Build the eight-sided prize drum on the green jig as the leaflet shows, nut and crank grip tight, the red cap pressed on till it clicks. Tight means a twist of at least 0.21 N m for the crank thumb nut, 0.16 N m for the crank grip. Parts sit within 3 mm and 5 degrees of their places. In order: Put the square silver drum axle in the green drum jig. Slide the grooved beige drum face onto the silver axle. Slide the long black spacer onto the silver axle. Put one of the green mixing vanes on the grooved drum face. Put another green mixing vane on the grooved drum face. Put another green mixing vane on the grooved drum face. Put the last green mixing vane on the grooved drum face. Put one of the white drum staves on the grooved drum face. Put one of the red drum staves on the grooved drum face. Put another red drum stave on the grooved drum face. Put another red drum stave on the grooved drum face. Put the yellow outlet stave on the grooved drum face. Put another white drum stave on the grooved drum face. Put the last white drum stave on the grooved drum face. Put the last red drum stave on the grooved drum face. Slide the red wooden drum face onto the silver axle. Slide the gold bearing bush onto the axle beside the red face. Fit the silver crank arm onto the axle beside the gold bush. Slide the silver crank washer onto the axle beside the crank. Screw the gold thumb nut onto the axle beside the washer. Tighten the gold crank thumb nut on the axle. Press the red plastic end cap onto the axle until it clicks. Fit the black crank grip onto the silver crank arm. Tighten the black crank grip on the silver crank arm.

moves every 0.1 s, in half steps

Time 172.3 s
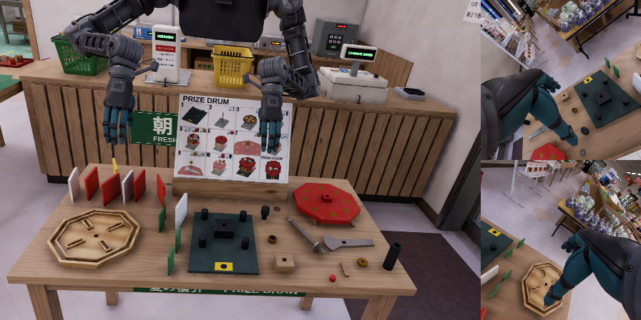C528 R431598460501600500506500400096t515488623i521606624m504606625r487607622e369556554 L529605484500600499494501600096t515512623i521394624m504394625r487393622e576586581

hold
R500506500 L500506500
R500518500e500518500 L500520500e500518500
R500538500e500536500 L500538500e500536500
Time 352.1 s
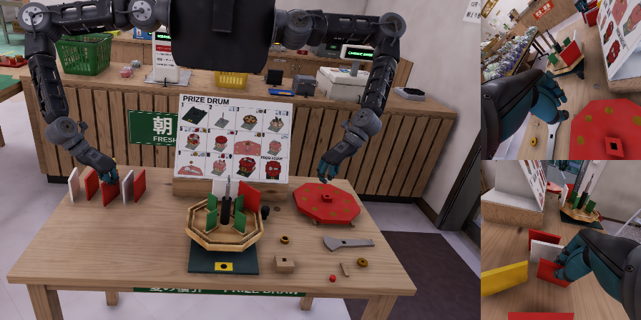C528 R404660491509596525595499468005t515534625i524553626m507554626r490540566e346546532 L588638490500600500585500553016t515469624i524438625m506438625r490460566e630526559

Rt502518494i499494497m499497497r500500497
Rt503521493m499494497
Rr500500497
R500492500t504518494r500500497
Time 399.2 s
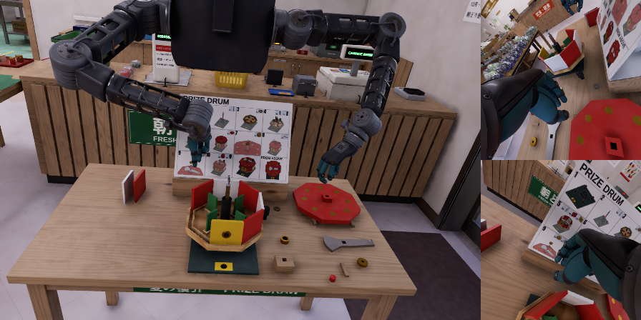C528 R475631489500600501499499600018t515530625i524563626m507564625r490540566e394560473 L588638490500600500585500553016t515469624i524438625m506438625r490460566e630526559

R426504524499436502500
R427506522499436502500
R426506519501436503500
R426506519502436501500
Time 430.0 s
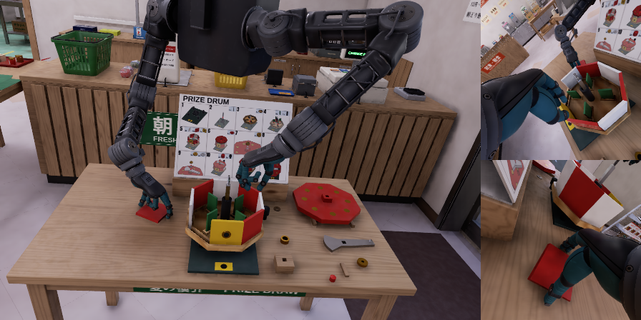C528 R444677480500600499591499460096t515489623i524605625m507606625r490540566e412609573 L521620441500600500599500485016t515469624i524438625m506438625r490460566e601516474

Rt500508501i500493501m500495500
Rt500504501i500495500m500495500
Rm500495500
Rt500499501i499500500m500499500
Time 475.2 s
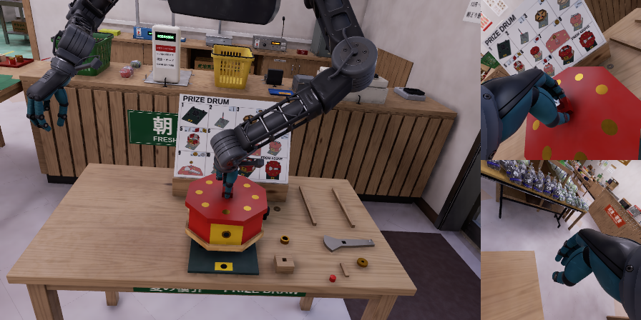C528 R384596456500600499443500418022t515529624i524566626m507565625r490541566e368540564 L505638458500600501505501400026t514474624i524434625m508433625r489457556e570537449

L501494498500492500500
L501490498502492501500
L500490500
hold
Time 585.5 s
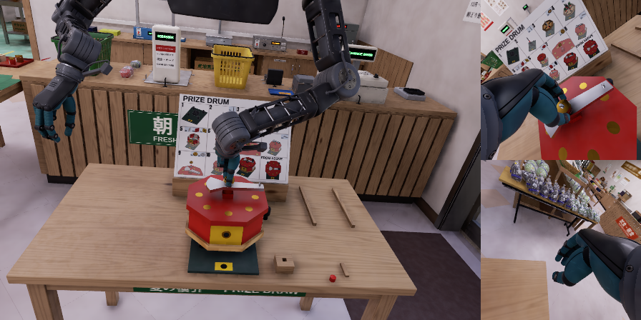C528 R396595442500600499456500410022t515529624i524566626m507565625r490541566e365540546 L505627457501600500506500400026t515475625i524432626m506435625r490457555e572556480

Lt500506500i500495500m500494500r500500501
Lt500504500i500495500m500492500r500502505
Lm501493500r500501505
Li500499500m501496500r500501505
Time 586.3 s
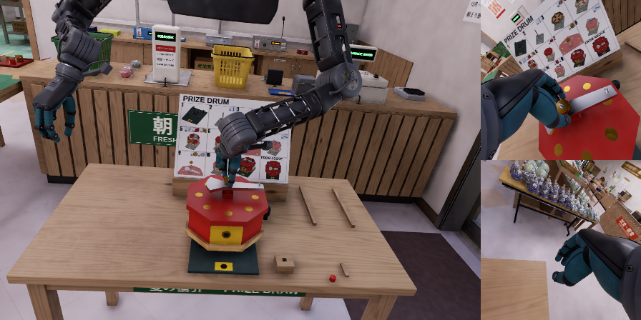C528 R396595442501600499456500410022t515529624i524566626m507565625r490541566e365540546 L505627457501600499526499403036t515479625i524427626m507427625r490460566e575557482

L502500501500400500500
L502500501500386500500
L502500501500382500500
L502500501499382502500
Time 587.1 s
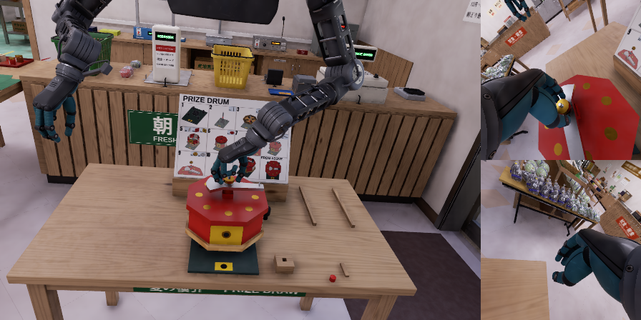C528 R396596442501600499456500410022t515529624i524566626m507565625r490541566e365540546 L505627457501600500595499530036t515479625i524427626m507427625r490460566e590559521

L496500502497382501500t500495500i500507500m499505500e400520671
L497498501497386501500
L500500500498392499500t500495500i500507500m500505500e359498633
L503500502499414497500t501500500i500507500m500505500e400490580
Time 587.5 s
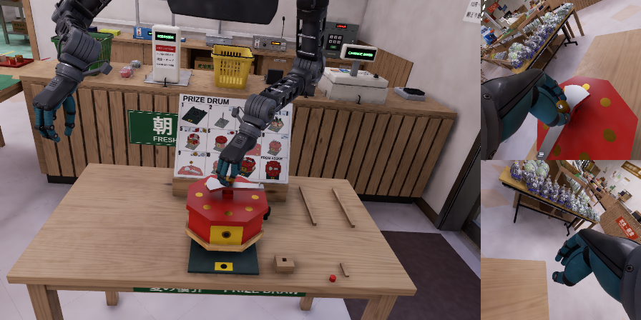C528 R396595442500600499456500410022t515529624i524566626m507565625r490541566e365540546 L504627458499600500548500588027t514475625i524433626m506432626r490460566e567561551

L504498498498442496500t501498499i500503499m500501499e448494537
L501500498498486499500t501493498i499505498m500502499r500500499e514502492
L500500500498526499500t501488497i499506497m500503498r500500497
L499498497498566499500t502488497m500505498
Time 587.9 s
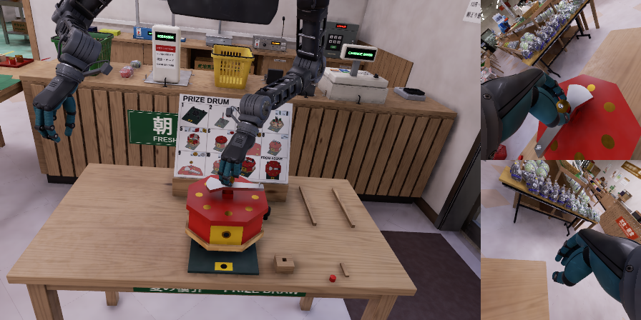C528 R396595442501600499456500410022t515529624i524566626m507565625r490541566e365540546 L505627458500600499545500589025t515473624i524434626m506434625r490460564e568561552

L497498498500594500500t501489498i499507498m500504499r500500497
L498498499500610500500r500500497
L500498500502614501500
L503500499502614501500r500500497
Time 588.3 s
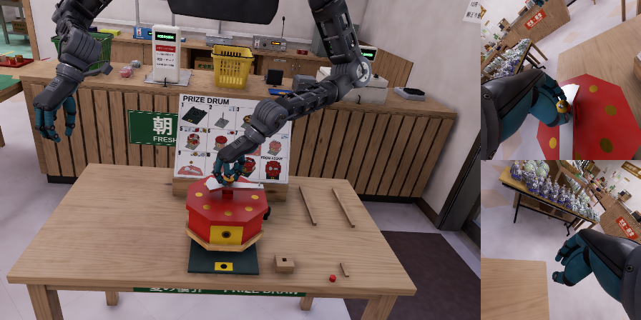C528 R396596442500600499456500410022t515529624i524566626m507565625r490541566e365540546 L505627458502600499594499534024t515474624i524434625m506434625r490460561e595556521

L503500499502614501500e527464356
L501500498502614501500t500489497r500499497
L500500500503616502500
L500500500503616502500
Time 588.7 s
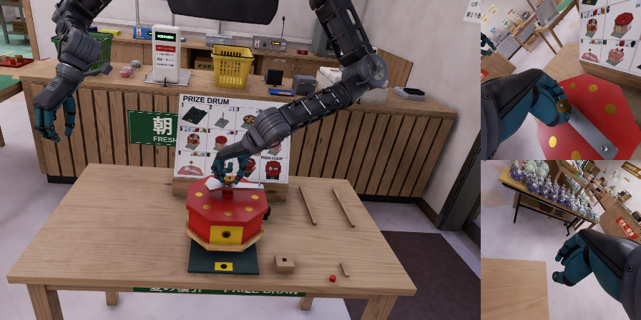C528 R396595442500600499456500410022t515529624i524566626m507565625r490541566e365540546 L505627457501600499590499457024t515472624i524433626m506434625r490459558e596551495

L498500499502616501500t500491498i499509498r500499498
L498500499502618501500
L498500499501618498500t500492498i499508498r500499499
L498500499501616498500t500490498
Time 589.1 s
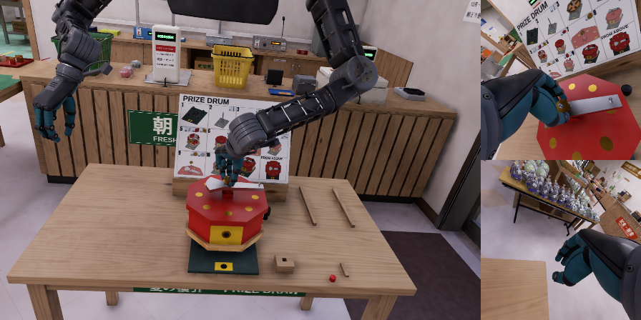C528 R396595442500600499456500410022t515529624i524566626m507565625r490541566e365540546 L505627457500600499532499405024t515473624i524434626m506434625r490458556e582551478

L498500499501614498500r500499500e422484431
L500500500501614498500
L500500500500608500500
L500500500500586500500
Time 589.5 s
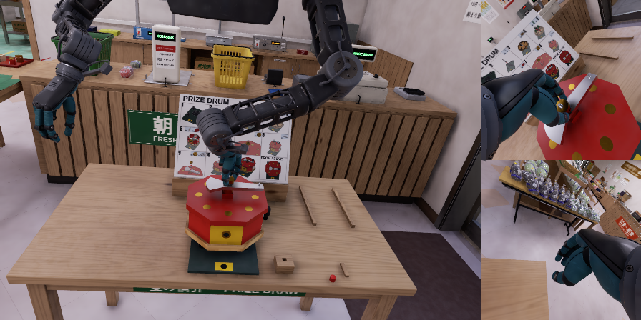C528 R396595442500600499456500410022t515529624i524566626m507565625r490541566e365540546 L505627457500600499464499407024t514473624i524434626m506434625r490457556e568548467

L500498500501558498500t501491498
L500500500499530497500t501493498i499506498m500502499
L500500500
L500498500500502500500i499506499
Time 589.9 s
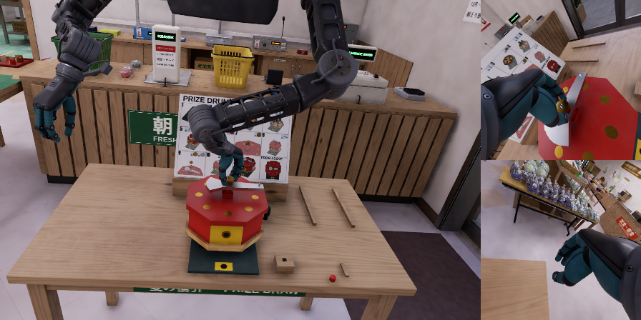C528 R396595442500600499456500410022t515529624i524566626m507565625r490541566e365540546 L505627457501600499440500420024t515474624i524434625m506434625r490457556e564547464

Li499505499
hold
Le499490490
Le499478478
Le497470470
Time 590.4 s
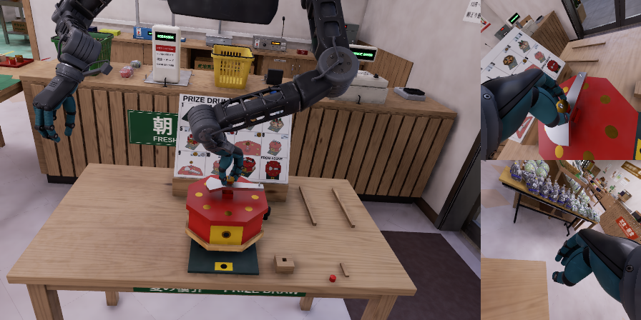C528 R396595442500600499456500410022t515529624i524566626m507565625r490541566e365540546 L505627457501600499440500420025t515474624i524434626m506434625r490457556e564545462

Le495468469
hold
hold
L500500500
Lt500496500i499503500m500501500
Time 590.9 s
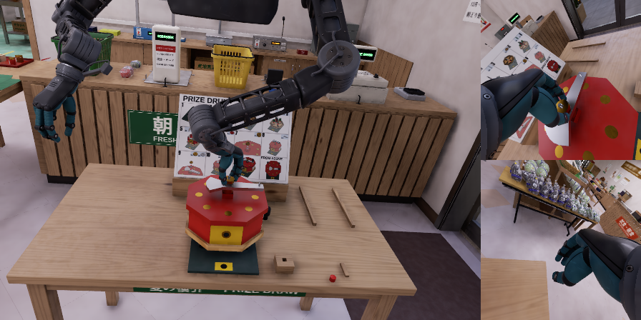C528 R396595442500600499456500410022t515529624i524566626m507565625r490541566e365540546 L505627457501600499440500420025t515474624i524434626m506433625r490457556e563541458

Lt500501500i500499500m500499500
Lt500502500i500498500m500497500
Lt500504500i500496500m500495500
Lt500504500i500496500
Lt500502500i500496500m500498500r500501502
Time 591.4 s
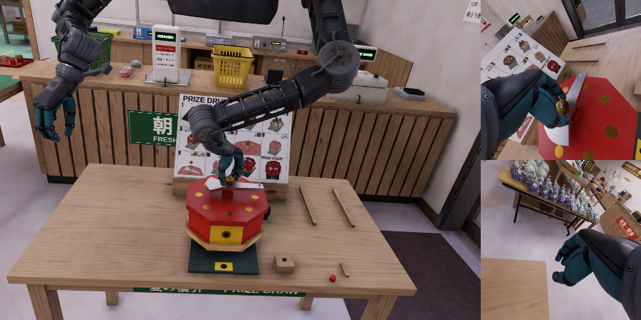C528 R396595442500600499456500410022t515529624i524566626m507565625r490541566e365540546 L505627457501600499440500420034t514478624i524429626m506429625r490457556e563541458

Lt500501500m500499500r500502506
Lr500503507
L500500500500488500500r500502506
L500500500500470500500r500501504
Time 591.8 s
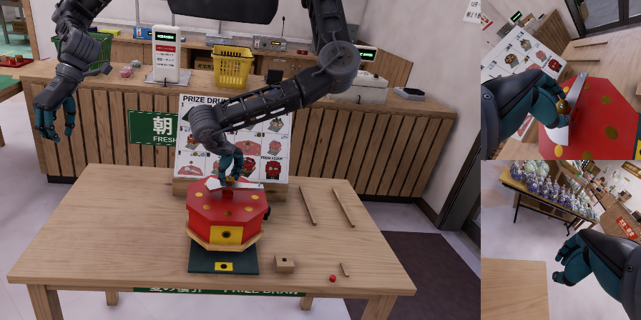C528 R396595442500600499456500410022t515529624i524566626m507565625r490541566e365540546 L505627457501600499445500417035t514478624i524428626m506428625r490460564e563541458

L500500500500442500500e534504513
L502500501500414500500t501500500r500500502
L503500499500394500500
L503500499500386500500
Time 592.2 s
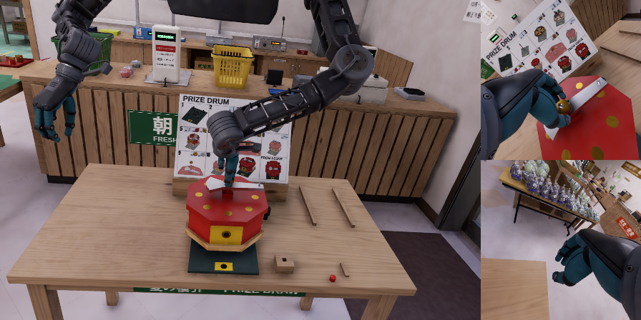C528 R396595442501600499456500410022t515529624i524566626m507565625r490541566e365540546 L505627457501600499503499400036t515478624i524428626m506428625r490460566e573543463

L500500500499384502500e588504552
L500500500499384502500
L502500501499384502500
L502500501500384500500
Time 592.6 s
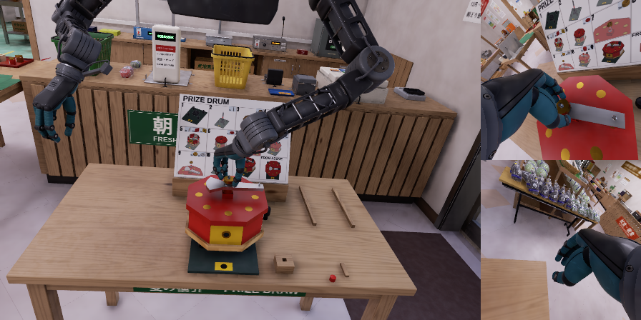C528 R396595442501600499456500410022t515529624i524566626m507565625r490541566e365540546 L505627457501600499567499426036t515478624i524428626m506428625r490460566e590544475

L502500501499388502500
L501500503499394502500
L501500503499402502500
L498498503499412502500
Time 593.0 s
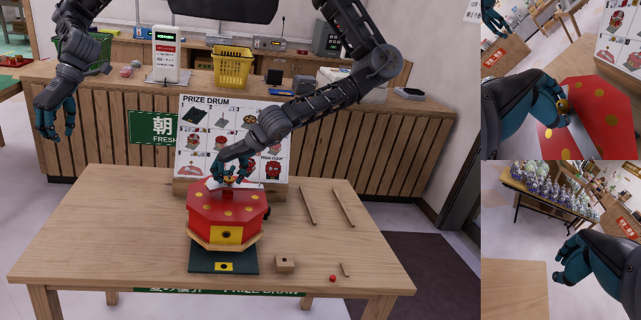C528 R396595442501600499456500410022t515529624i524566626m507565625r490541566e365540546 L505627457501600500600499500036t515478624i524428626m506428625r490460566e602543489

L497498501499416502500
L496500502499416502500
L496500502497412501500
L496500502498408499500
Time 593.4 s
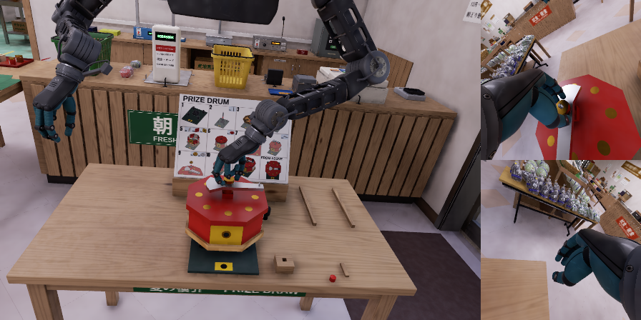C528 R396595442501600499456500410022t515529624i524566626m507565625r490541566e365540546 L505627458500600500583500556036t515478624i524428626m506428625r490460566e602550507

L497500501498402499500
L500500500497398498500
L502500501497394498500
L500500500499390497500t500499500i500503499m500501500
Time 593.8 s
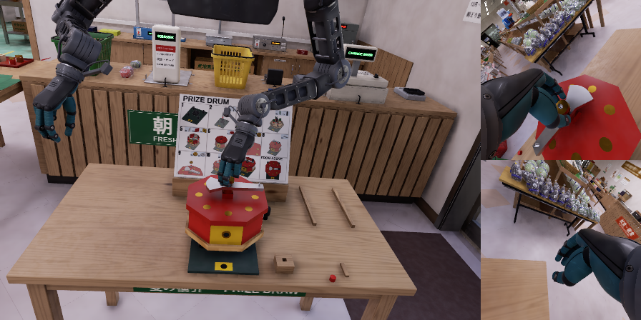C528 R396595442501600499456500410022t515529624i524566626m507565625r490541566e365540546 L504627458499600500536500593036t515478624i524428626m506428625r490460566e584560536

L500500500499388497500t500495500i500507499m500504500e349524592
L500500500500388496500i500506500e382522528
L501498498498402496500t500496500i500504500m500504500e417520488
L499496497498426496500t500496500i499499500m500504500
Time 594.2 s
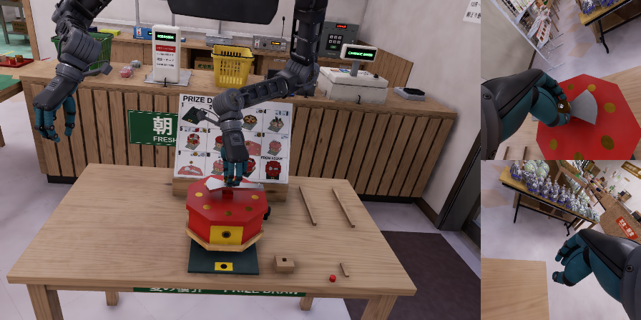C528 R396595442500600499456500410022t515529624i524566626m507565625r490541566e365540546 L505627457499600499456501590027t515475624i524433626m506432625r490460566e560565545

L497498501499468497500t500501500m500504500
L499500502501510498500t500499500i500501500m501500500
L503500499500552500500t500495499i500505499m500503499r500500499
L500500500500584500500t501491498i500506499m500503498r500500497e615488466
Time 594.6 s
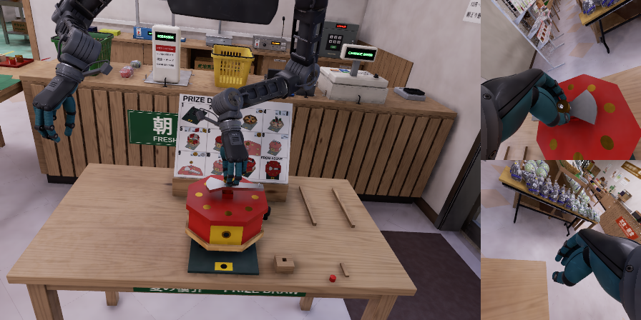C528 R396595442500600499456500410022t515529624i524566626m507565625r490541566e365540546 L504627458500600499469501595025t515474624i524434625m507433625r490460566e561565545

L500500500500602500500t500493498i499504499
L502500501500608500500t500493498m500504499r500500497
L500498500499606502500t499492498i499504499r500500497e630460405
L501498498499604502500t499491498i500505499
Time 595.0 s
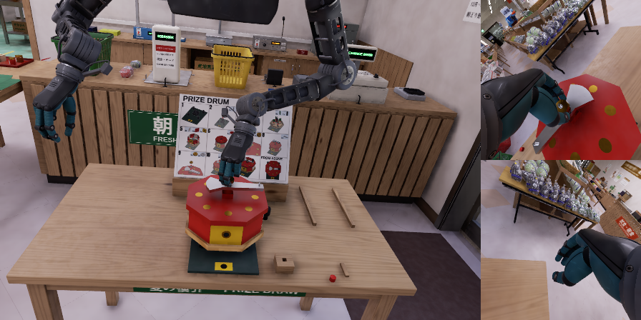C528 R396596442501600499456500410022t515529624i524566626m507565625r490541566e365540546 L504627458501600499541501591024t516473624i523434625m506433625r490460561e587560531

L501498498502602501500t500490498i500506499m500505499r500500497
L500500500502600501500m500505498r500499497
L501500498502596501500t500489498
L501500498502594501500r500499498
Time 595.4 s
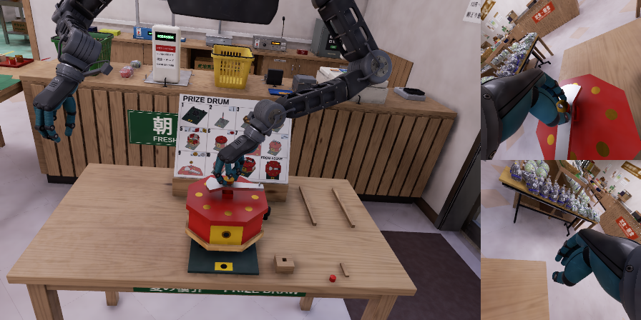C528 R396596442500600499456500410022t515529624i524566626m507565625r490541566e365540546 L505627458501600499589499545024t516473624i524435625m506434625r490459558e602549505

L501498498502590501500
L502500497502586501500r500499498
L501500498502586501500
L501500498502586501500
